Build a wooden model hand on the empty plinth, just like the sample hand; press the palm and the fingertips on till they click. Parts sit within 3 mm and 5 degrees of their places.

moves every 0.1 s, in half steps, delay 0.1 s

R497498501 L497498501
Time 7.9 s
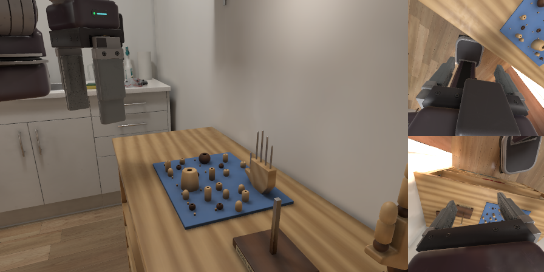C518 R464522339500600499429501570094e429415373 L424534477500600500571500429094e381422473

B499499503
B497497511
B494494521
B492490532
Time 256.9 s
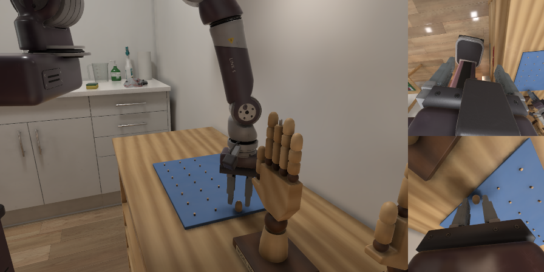C518 R523593397499600499403499523031e496470398 L383534468500600500600500508094e357423432

hold
hold
R497498501500500500470
hold
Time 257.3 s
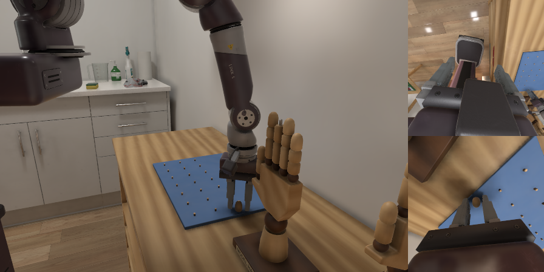C518 R523595397500600500403500523031e497472398 L383534468500600500600500508094e357423432

hold
hold
R498498499
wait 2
R498480499
R498458499
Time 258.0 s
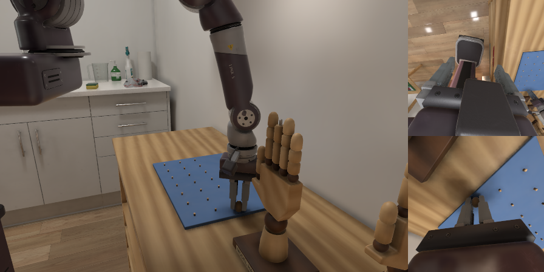C518 R523595397500600500403500523016e497472398 L383534468500600500600500508094e357423432

R499430497500494500500
R499412497500488500500
R501402494502484501500
R502400489501482503500
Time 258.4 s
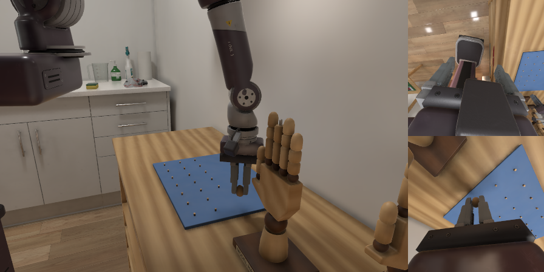C518 R523581397501600500402501519016e494460398 L383534468500600500600500508094e357423432

R505400484501482503500
R507400481499480502500
R508400475499480502500
R507400472501480503500
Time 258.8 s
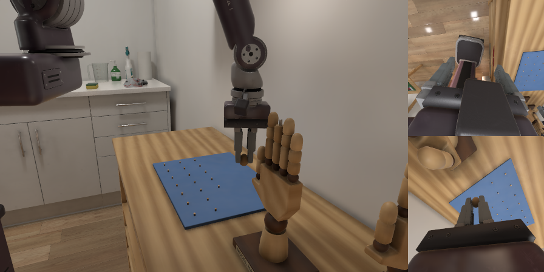C518 R524560394501600500400501505016e488442396 L383534468500600500600500508094e357423432

R510404467501480503500
R512406460500480500500
R514410453500480500500
R514416445499480502500
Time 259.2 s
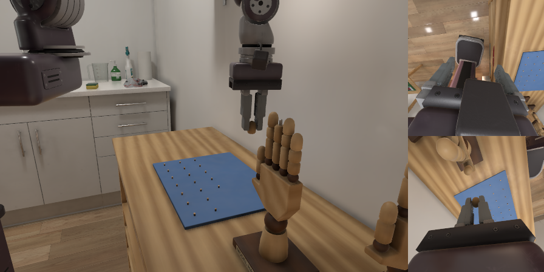C518 R527539387501600500401501490016e480429392 L383534468500600500600500508094e357423432

R517424436499482502500
R519434425500482500500
R518460418500482500500
R517486417500484500500
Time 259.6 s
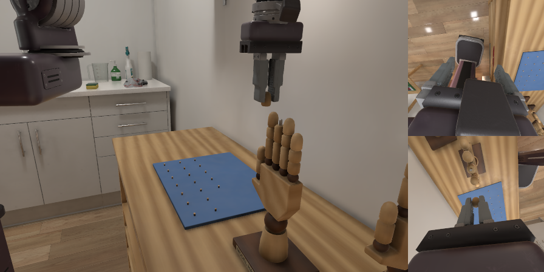C518 R530522374500600500403500476016e476424387 L383534468500600500600500508094e357423432

R511512439500490500500
R503526467
R500518488
R498504499
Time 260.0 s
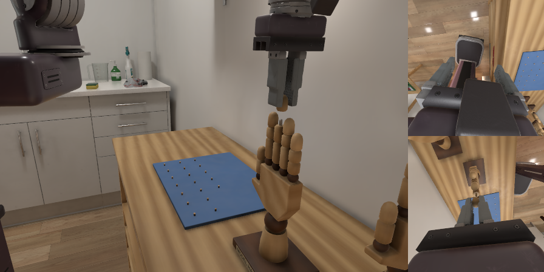C518 R533524360500600501405500468016e479428380 L383534468500600500600500508094e357423432

hold
hold
hold
R497502501
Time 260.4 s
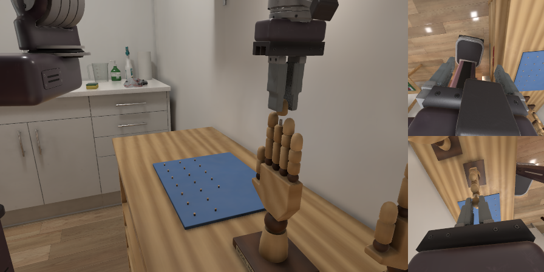C518 R533525360500600500405500468016e479428379 L383534468500600500600500508094e357423432

R496508502
R496508502
R496506502
hold
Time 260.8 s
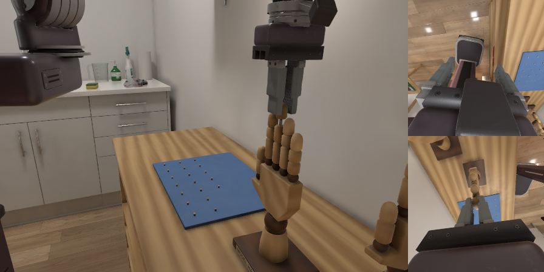C518 R533526360500600500405500468016e479429379 L383534468500600500600500508094e357423432

R496502502
R497502501
R498502499
hold
R498502499
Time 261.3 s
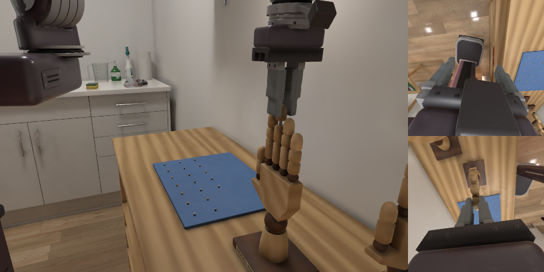C518 R533527360500600500405500468016e479429379 L383534468500600500600500508094e357423432

hold
R497500501
R496500502
R496500502
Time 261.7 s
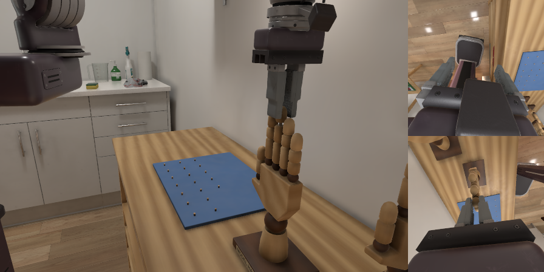C518 R533528360500600500405500468016e480429379 L383534468500600500600500508094e357423432

R496502502
R497506501
R497508501
R497506501
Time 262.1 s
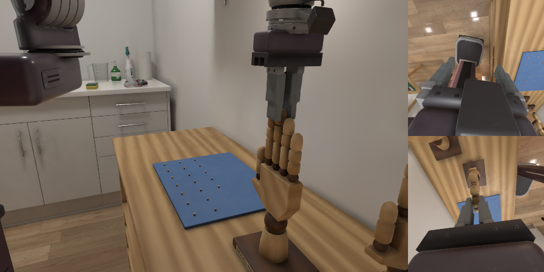C518 R533529360500600500405500468016e480430379 L383534468500600500600500508094e357423432

R497506501
R496506502
R497498501
hold
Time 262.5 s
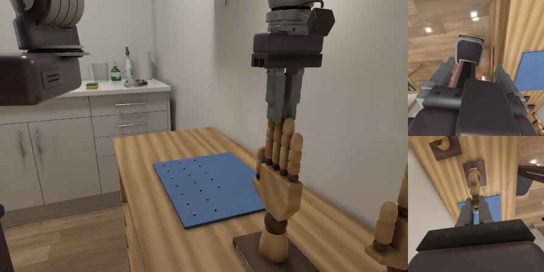C518 R533529360500600500405500468016e480430379 L383534468500600500600500508094e357423432

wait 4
R496498502
R496496502
hold
hold
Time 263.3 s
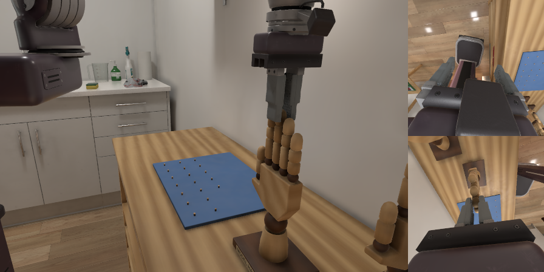C518 R533529360500600500405500468016e480430379 L383534468500600500600500508094e357423432

R496496502500500500515
R496492502499500502510
R496476502
R494460503
R470456508
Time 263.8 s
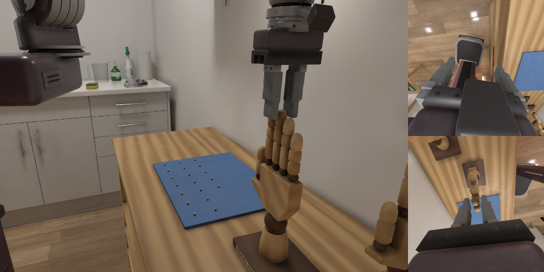C518 R533527360500600499405499468026e479429380 L383534468500600500600500508094e357423432

R441458516500500500507
R414472523
R397488525502500501517
R390500525
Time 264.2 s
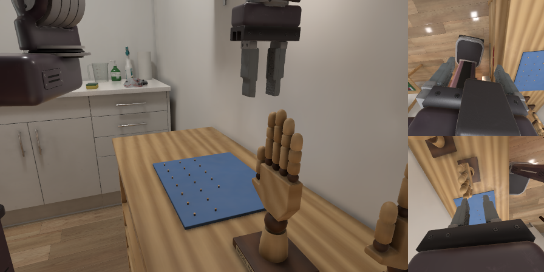C518 R524519363500600499405500468034e469419383 L383534468500600500600500508094e357423432

R389506527502500501509
R390510528
R389512527
R390514525
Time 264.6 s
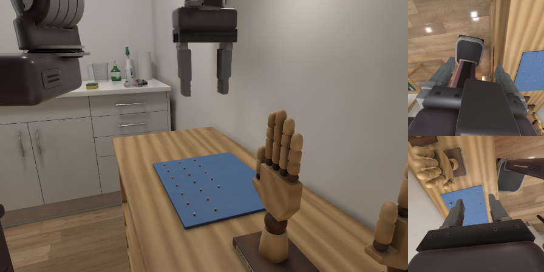C518 R499520369501600500405501468057e455411387 L383534468500600500600500508094e357423432

R395514524
R414510519e466482510 Le500502500
R438506514
R465504507
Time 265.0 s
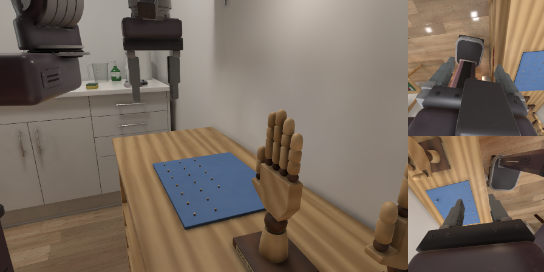C518 R477523374501600500405501468057e443407390 L382534468500600499600500508094e357423432

R487502502499500502500
hold
R498498499
hold
